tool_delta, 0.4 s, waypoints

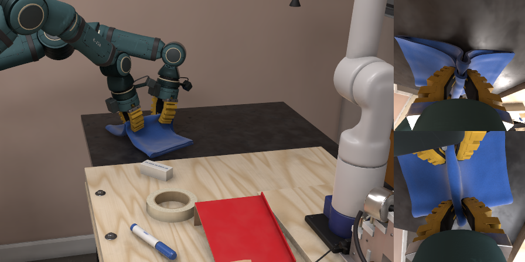R -168 590 1518, 22 96 17, 61 0 -80, 9. L -91 591 1577, -18 97 -14, 61 0 -80, 9. Camera 629, 1 37 93, 100 -3 0

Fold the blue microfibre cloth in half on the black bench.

R500501476500499498499 L489502478499500497499
